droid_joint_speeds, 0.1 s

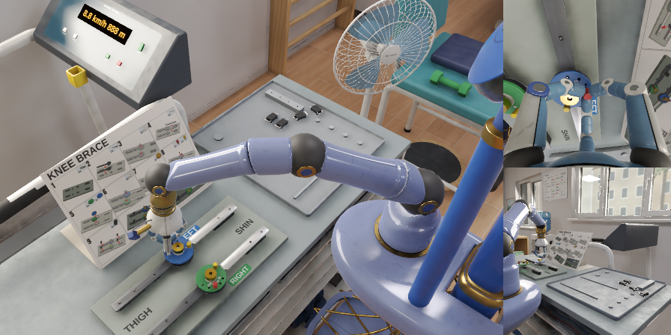R joints -48 57 -10 54 8 67 77, 517 437 67, 5 3 -100, 80 -60 2, 7, tips 0 -12 132, 10 6 131, -10 5 132. Torso joints 538. Base. Camera -133 875 1138, 44 -53 -72, -76 -65 1

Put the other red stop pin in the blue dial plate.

[0.00, -0.01, 0.00, 0.04, 0.00, -0.03, 0.00, 1.00, 0.000, 0.000, 0.000, 0.000, 0.000, 0.000, 0.000, 0.000, 0.000, 0.000, 0.000, 0.000, 0.00]
